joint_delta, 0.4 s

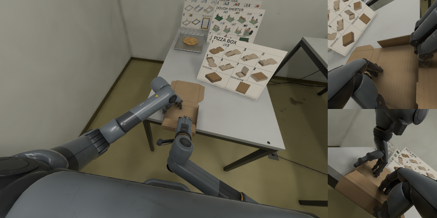R joints 1 25 -62 114 -43 -76 78, 430 -33 771, 33 -4 -94, 94 -11 33, 37, tips 17 20 124, 26 73 125, 6 74 124, -15 74 121. L joints 28 19 -39 91 35 -74 -6, 555 27 750, -10 15 -98, -61 77 18, 96, tips 17 9 122, 29 -106 123, 6 -107 124, -18 -107 121. Torso joints 618. Base. Camera 118 11 1363, 57 9 -81, 15 -99 0

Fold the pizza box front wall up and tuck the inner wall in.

R499505498502481505509498t500500500i500500500m500497502r500500500 L507495495481503489503500t500500500i500500500m500503501r500500500
